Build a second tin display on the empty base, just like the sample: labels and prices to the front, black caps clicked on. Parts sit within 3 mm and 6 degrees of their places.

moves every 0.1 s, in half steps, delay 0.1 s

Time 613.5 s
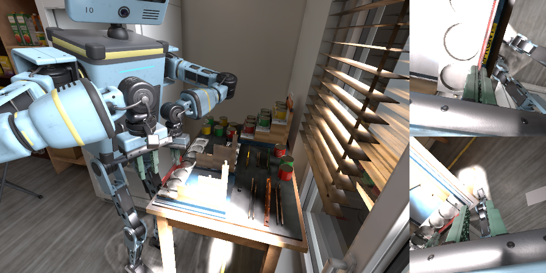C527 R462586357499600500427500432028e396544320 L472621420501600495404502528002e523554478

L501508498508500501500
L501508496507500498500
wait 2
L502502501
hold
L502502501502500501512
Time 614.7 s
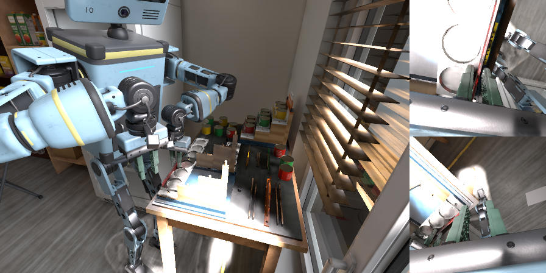C527 R462586357499600500427500432028e396544320 L472623419500600499404500528014e522554476

L503462499
L518460496499496497500
L539466490499492496500
L568466479499482496500
L596462471500476494540
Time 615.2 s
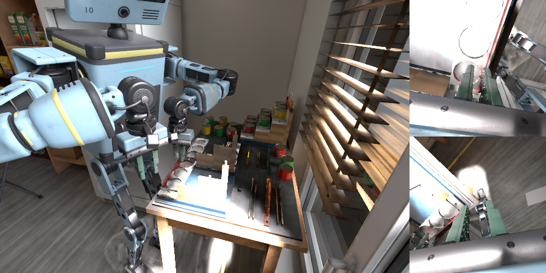C527 R462586357500600500427500432028e396544320 L480613417503600499402503521014e525548478

L613462470498470493540e515464526
L620462470496466492540e513466523
L623464474494460492531e509474522
L625470481494456492500e508482520
L627476486491448490500e508486522
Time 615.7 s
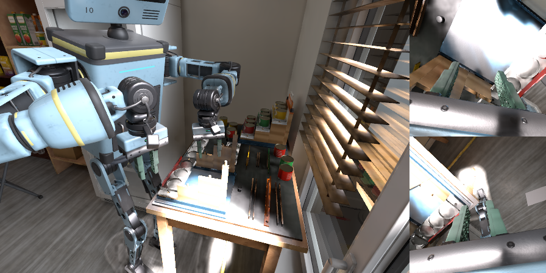C527 R462586357500600500427500432028e396544320 L512603409510599498401510487062e528541484

L629484493488442492500e508494522
L628490501485438493500e505498523
L628498507485436493500e506502521
L628510513485438493500e505510516
L626522519485440493500e503518511
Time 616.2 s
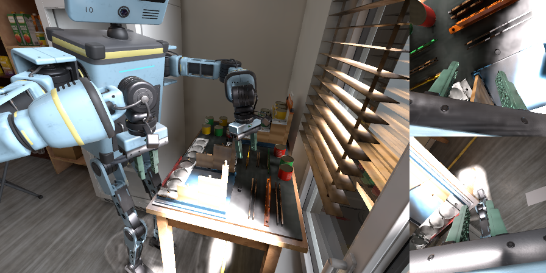C527 R462586357499600500427500432028e396544320 L547602410519598494425510434062e529541489

L623530522485446493500e499520508
L621538524485450493500
L611552527485456493500
L603550526487462494500
L579544522489470496500
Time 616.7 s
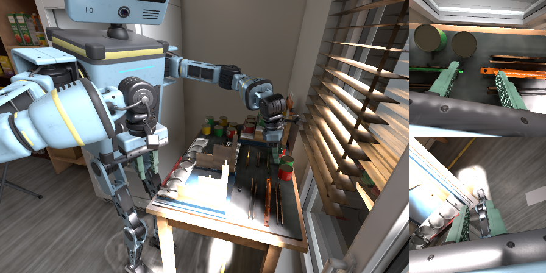C527 R462586357499600500427500432028e396544320 L581613418528596492465502406062e528548489

L552534515492480497500
L525518506497490497500
L508508501
hold
hold
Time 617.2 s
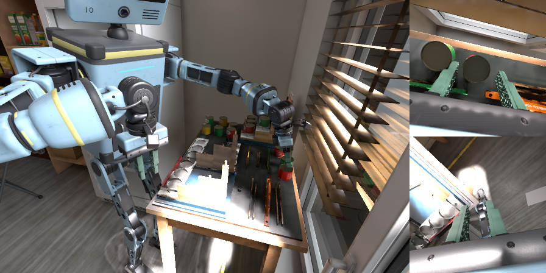C527 R462586357500600500427500432028e396544320 L586617419529595491471500404062e527551486

hold
hold
L500520500
L502540501500502500500
L500548500
L502542501
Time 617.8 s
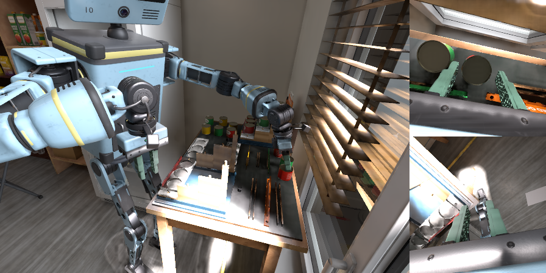C527 R462586357499600500427500432028e396544320 L586622419529595491471500404062e526555484

L500532500
L500520500
hold
hold
L500500500500500500460
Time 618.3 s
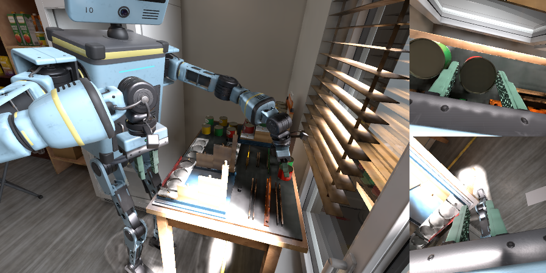C527 R462586357499600500427500432028e396544320 L586628419529595491470500404062e524557483

L500500500500500500460
L500500500500500500460
L500500500500500500490
L500498500500500500490
L500488500500500500490
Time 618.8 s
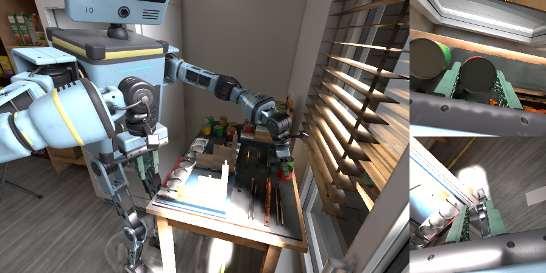C527 R462586357499600500427500432028e396544320 L586628419529595491470500404053e524557483

L500474500
L500458500e509472510
L498452499e511468510
L500466500
hold
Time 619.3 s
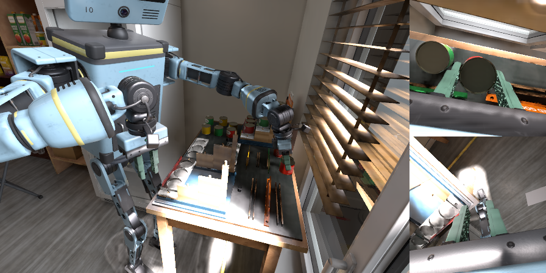C527 R462586357499600500427500432028e396544320 L586619419530595491470500404053e526552486

hold
hold
L484492497506516500500
L465484492515534501500
L450476485519550500500
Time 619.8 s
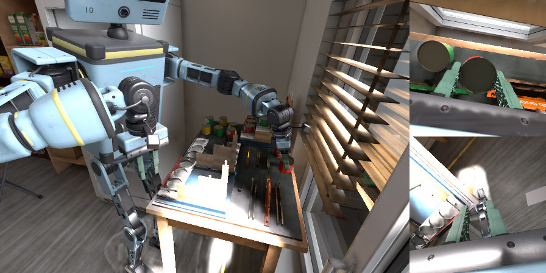C527 R462586357499600500427500432028e396544320 L583618418528596493459505409053e527551487

L440474478523560501500
L435476474525566502500
L433478473525570502500e499478485
L435480474525572502500e498476480
L437482475524572504500e495480477
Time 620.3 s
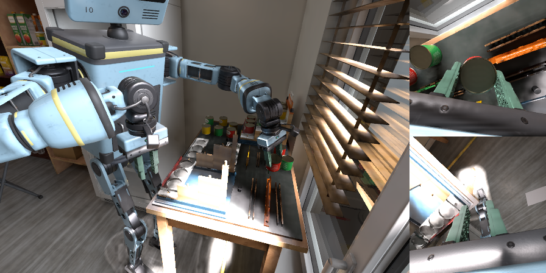C527 R462586357499600500427500432028e396544320 L566611412524597498414520453053e527545484

L439486475523572506500e493486477
L438486477523574506500e493486477
L439490482523574506500e494488479
L440490484521574507500e494488481
L441490487520572509500
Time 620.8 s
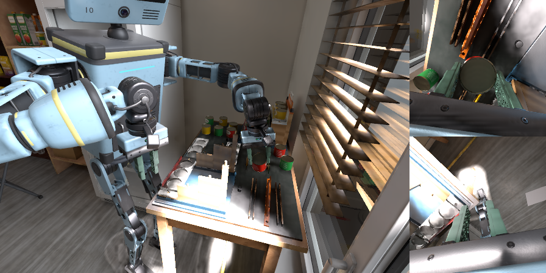C527 R462586357499600500427500432028e396544320 L549608406519598504404518523053e525542479

L442490489518572508500
L441496493518572510500
L444496498518570510500
L444496498517570512500e496490488
L443498500517572512500e496490488
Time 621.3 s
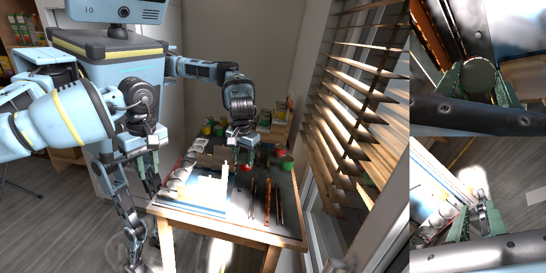C527 R462586357499600500427500432028e396544320 L534607405514598510439501580053e524540475

L442498504515572513500e496494492
L443496506515572513500e497496495
L444498509512572515500e497496495
L444500511512572515500
L444498511511574516500
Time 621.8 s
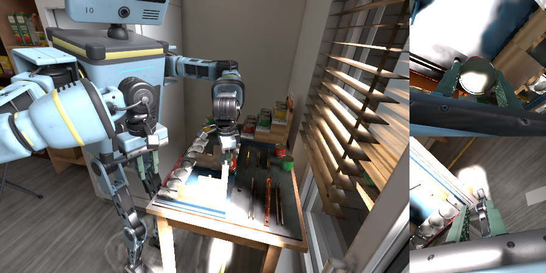C527 R462586357500600500427500432028e396544320 L518606407510598514504485599053e523539474

L442502514513574517500
L446502518511574516500
L447500520509574518500e500498500
L448502523510574520500
L449504525510572520500
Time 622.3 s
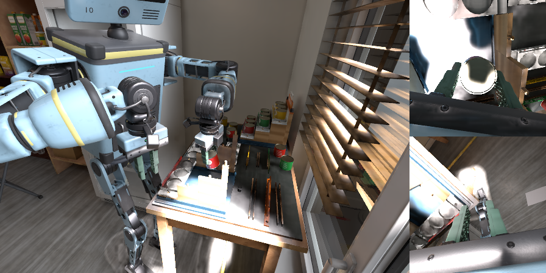C527 R462586357500600500427500432028e396544320 L504607412505598520569482570053e523540473

L449506525508572520500
L451506528508572522500
L452506530509570522500e500504500
L452506530509568522500
L451504528508566522500
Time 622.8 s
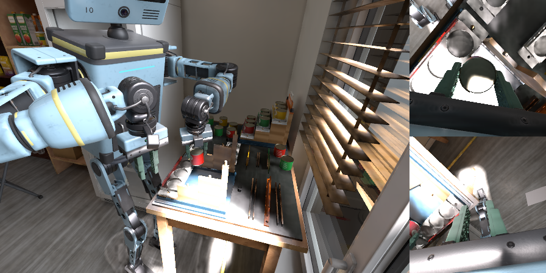C527 R462586357499600500427500432028e396544320 L490609419501597526599496511053e523542473

L453506526508562520500
L461504521507548517500
L472504516506532513500
L487500508504516506500
hold
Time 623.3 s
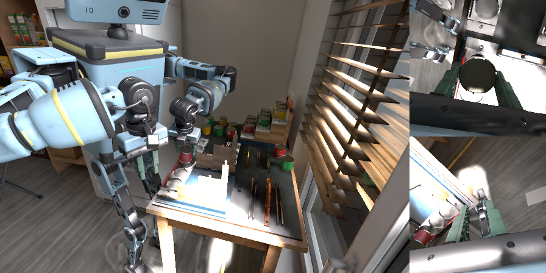C527 R462586357499600500427500432028e396544320 L481610424499595532596510473053e522545471

hold
L501500498500500500500
hold
L500502500
L502514501
L506528500
L506526500
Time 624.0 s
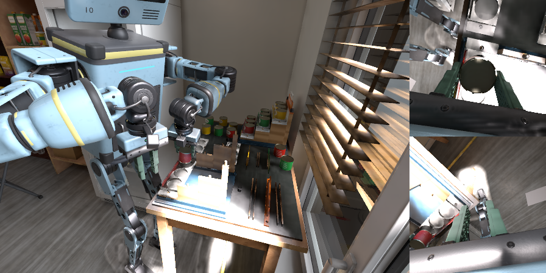C527 R462586357499600500427500432028e396544320 L482612424499595532596510472053e521547471

L504518499499500497500e499502497
L503510499
L501508498499502496500
L500508500498500493500
L500508500497500491500
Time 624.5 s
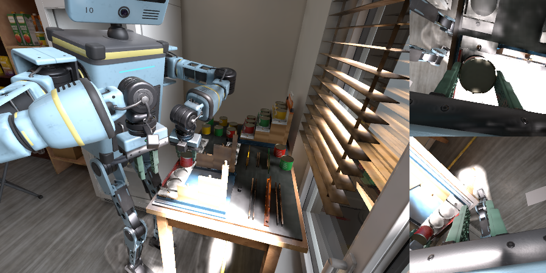C527 R462586357499600500427500432028e396544320 L482616424502595532596507472053e521547470

L500508500496500488500
L497508501497500489500
L500506500498500493500
hold
hold
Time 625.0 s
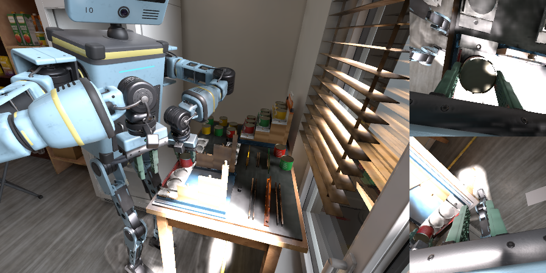C527 R462586357499600500427500432028e396544320 L482618424510595530596499472053e520547469

hold
R482488511500490500500 L502506501500500500510
R458476524500480500500 L502500501500500500508
R440468533500472500500 L499472502
R432464538500468500500 L501440503
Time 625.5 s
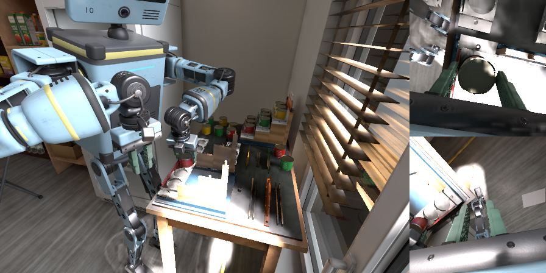C527 R454582361500600500436500423028e392542319 L482616424509595530596499472061e520546469

R442468533500472500500 L515446507497494497500
R459478522500480500500 L534468518496484494500
R479490512500488500500 L565478532493470489500
L590478545489458484500e536468582
L604478554485450480500
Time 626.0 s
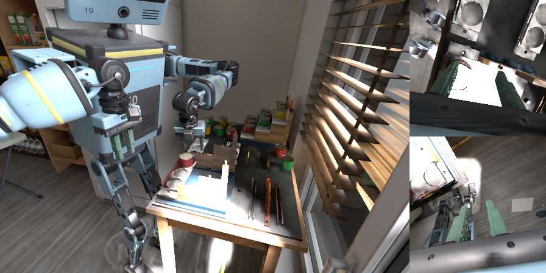C527 R445576367501600499450500414028e388540319 L495606431512596526599490492061e527538482

L612480556486444478500
L614482557486442478500
L616484556484440480500
L619488553482438479500
L621492549481436481500e500492582
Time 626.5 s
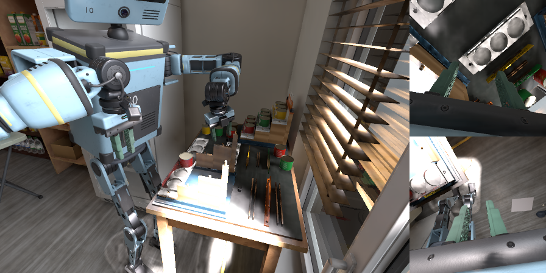C527 R445576367500600500449500414028e388540319 L529601447518597518581475553061e532534509

L620496544481434481500e495494570
L621498541479434480500e495502558
L623502537479436482500e495508545
L626504534478438484500
L628502528477438486500
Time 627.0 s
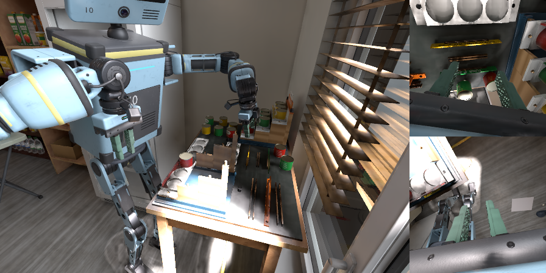C527 R445576367500600500449500414028e388540319 L559601456524596513536479591061e531535524

L626506526477440486500
L624506520477444486500
L617506516479450489500
L592506510482460492500
L563504506487474494500
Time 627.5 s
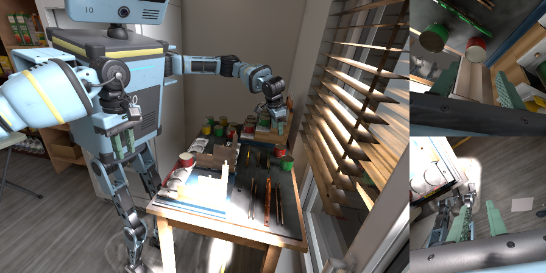C527 R445576367500600500449500414028e388540319 L590602462528596507486497599061e531539521

L532502500493488496500
L509502499
L501502498501500498500
hold
L499504497
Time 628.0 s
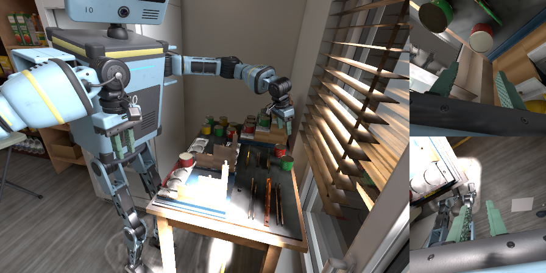C527 R445576367500600500449500414028e388540319 L595603463530595506480500598061e531540520

L498528499e502504494
L500558500
L502574501503500499500
L502578501
L500574500
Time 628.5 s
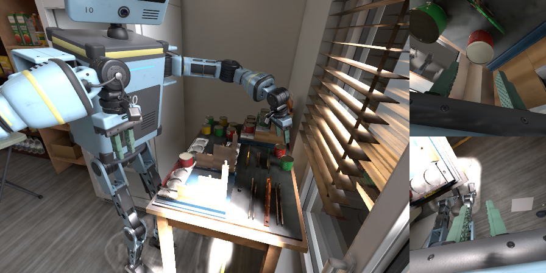C527 R445576367500600500449500414028e388540319 L595617463531595507481499598061e531546517

L499566502
L500546500
L500526500
L500510500
hold
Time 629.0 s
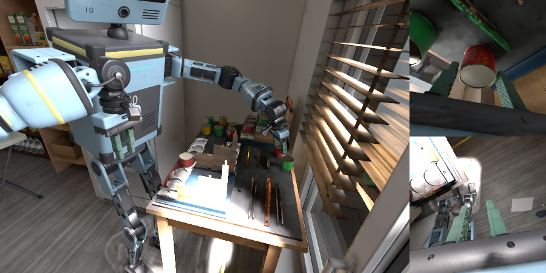C527 R445576367500600500449500414028e388540319 L595628463531595507481499598061e530552515

hold
L500500500500500500460
L500500500500500500460
L500500500500500500460
L500500500500500500490
L500498500500500500490
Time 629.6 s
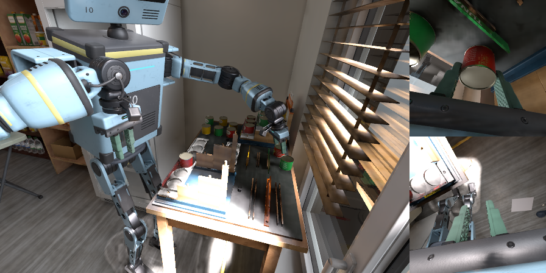C527 R445576367500600500449500414028e388540319 L595628463531595507481499598053e530552515

L500488500500500500490
L500474500
L500458500
L498452499
L500466500e503478503
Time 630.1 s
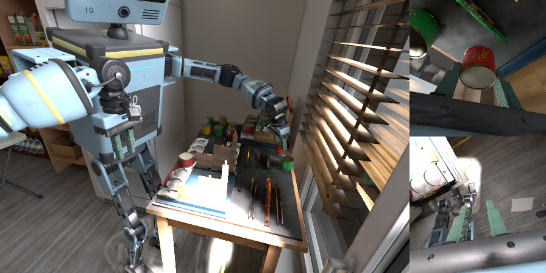C527 R445576367500600500449500414028e388540319 L595620463531595507481499598053e531548517

hold
hold
hold
L478488478497486503500
L453476451494472506500
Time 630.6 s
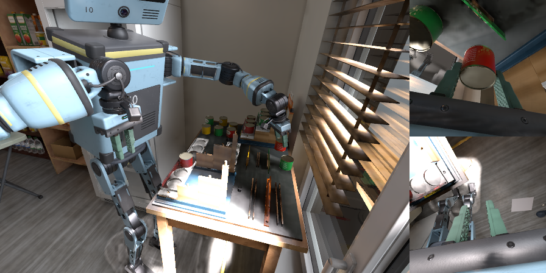C527 R445576367500600500449500414028e388540319 L593618461530595507477500597053e531546516

L435466423490458509500
L424464405490448511500
L420462397490442511500e499486426
L419464395491438514500e496486418
L414468399491434514500e491492419
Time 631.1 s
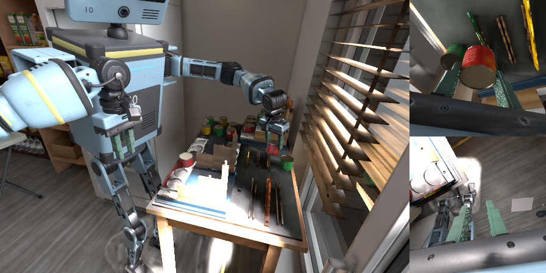C527 R445576367500600500449500414028e388540319 L573609437516598510434503575053e531544500

L406474403494432513500e486498423
L399476411496430511500e482498429
L388484420500428513500e480502434
L383490427502428513500e480506441
L379494432504426512500e479510444
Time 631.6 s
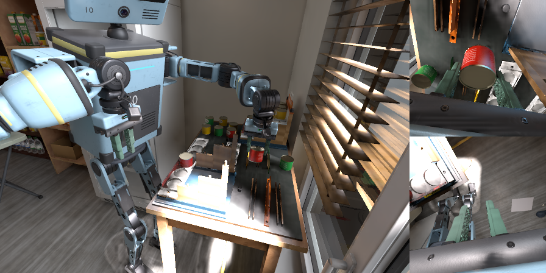C527 R445576367500600500449500414028e388540319 L545604413498599512402496519053e526544481

L376500442508426513500e477514448
L372502447511428512500e475516454
L370506454511430510500e475520460
L367510462514432509500e476522465
L366512472516434510500e477524469
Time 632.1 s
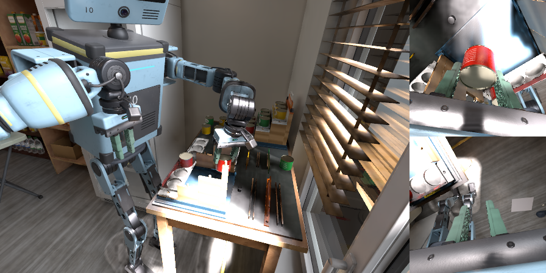C527 R445576367500600500449500414028e388540319 L510605400481597514412489453053e520548469

L366516478518434510500e478528472
L367516481520438511500e476528471
L375516483520444509500
L399512485519454506500
L430508489513468504500
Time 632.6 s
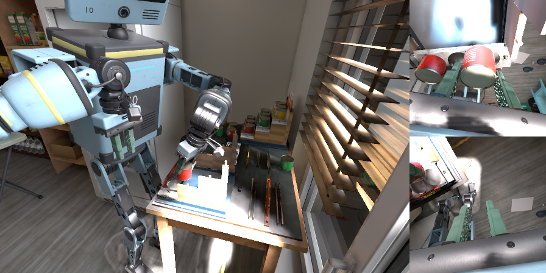C527 R445576367500600500449500414028e388540319 L477609395466592517449496414053e513555461

L464504494507484504500
L490500499501494503500
hold
hold
L502514501
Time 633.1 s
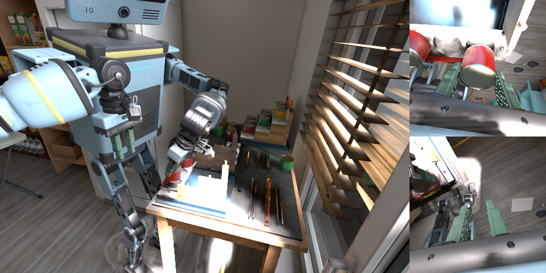C527 R445576367500600500449500414028e388540319 L472610394462591516456498410053e511557460

L504528501502502501500
L504528499
L503518499
L503512499499500497500
L503508499497500495500
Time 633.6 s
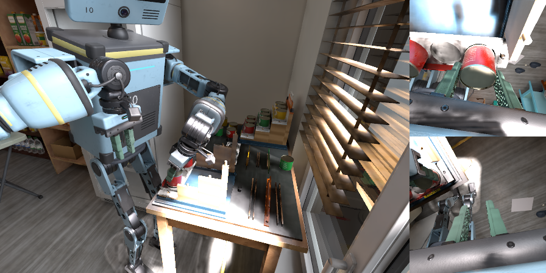C527 R445576367500600500449500414028e388540319 L473616394463591517455499411053e510560459

L500506500496500492500
L500508500497500489500
L497510501497498489500
L494510500497498491500
L496506501497500495500
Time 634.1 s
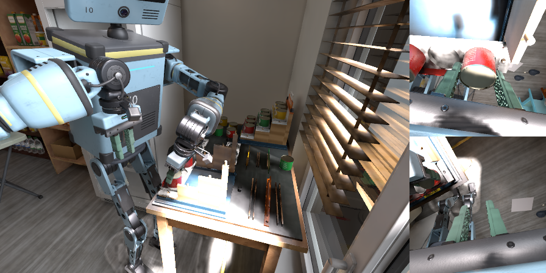C527 R445576367500600500449500414028e388540319 L472618394471595514456500410053e511559460

hold
hold
L498504499500500500510
L498504499500500500509
hold
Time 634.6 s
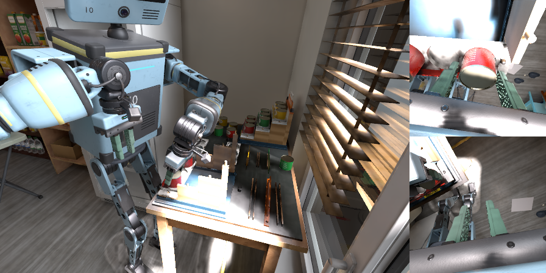C527 R445577367500600500449500414028e388540319 L472618394472595514456500410062e510559459

hold
L500482500
L500450500
L506442508e516466508
L515464526498502499500
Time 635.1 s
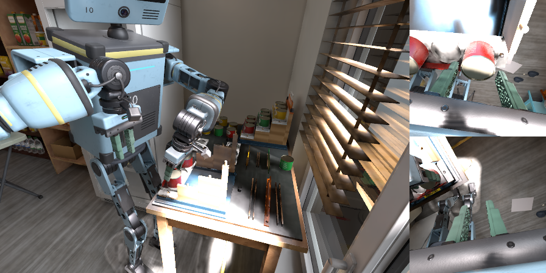C527 R445576367500600500449500414028e388540319 L472610395472595514456500410062e512555460

L529486552498504499500
L547496579497508497500
L560498598496510494500
L564500610496510494500e553490613
L566504613494510494500e546488621
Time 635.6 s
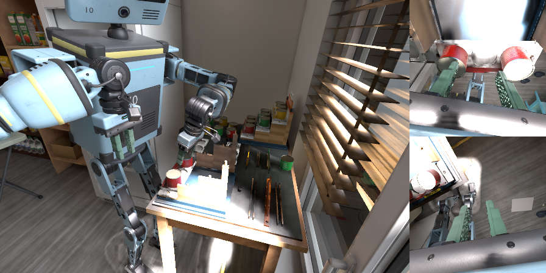C527 R445576367500600500449500414028e388540319 L485608416476596512450498414062e525553482

L565506615494510494500e536490626
L565506615496510494500e524490628
L567506615496510494500e513488631
L567506615494512492500e500486633
L567508615495512490500e489486633
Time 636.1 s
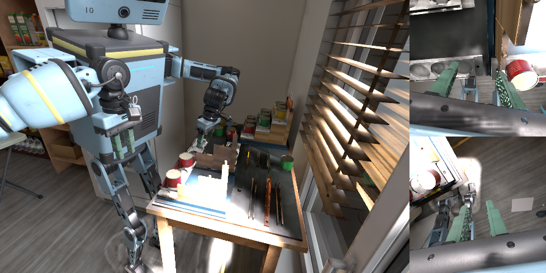C527 R445576367500600500449500414028e388540319 L504610450484599507440496420062e531550518

L565508615495512490500e477484632
L565510615495512490500e466484628
L567508613495510490500e454482624
L567512613496510492500e447482615
L565514615496508492500
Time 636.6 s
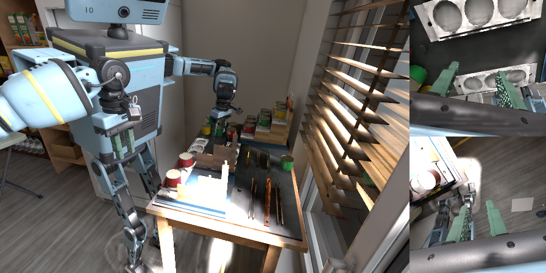C527 R445576367500600500449500414028e388540319 L520612478492600503433497426062e520546552

L565514615498506493500
L564514612499506491500
L562516610496506492500
L554514596498506493500
L541510573499504496500
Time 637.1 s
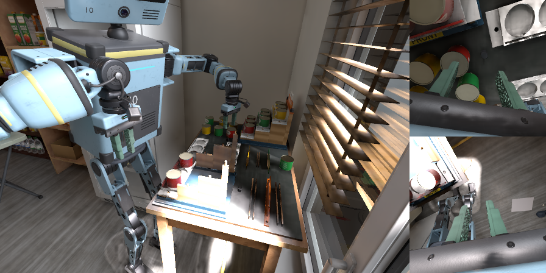C527 R445576367500600500449500414028e388540319 L537616508498600500429499430062e503541573

L526506542499502496500
hold
L501502503
hold
L500500500
L499510497
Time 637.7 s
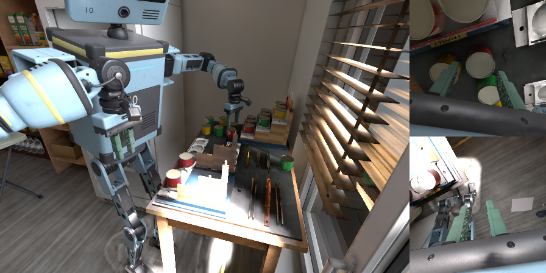C527 R445576367500600500449500414028e388540319 L540617513500600500428500431062e501541576

L494528494
L491542495501500503500
L496548499
L500540500500500500500
L500526500
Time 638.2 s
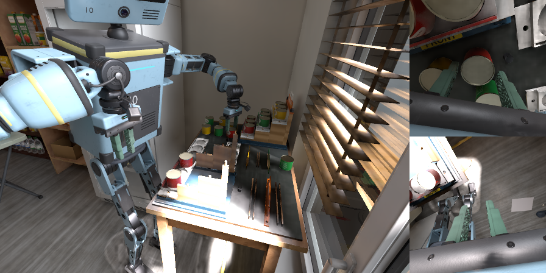C527 R445576367500600500449500414028e388540319 L539626512499600501428500431062e503543573

L500512500
L500506500
hold
hold
L498500499500500500460
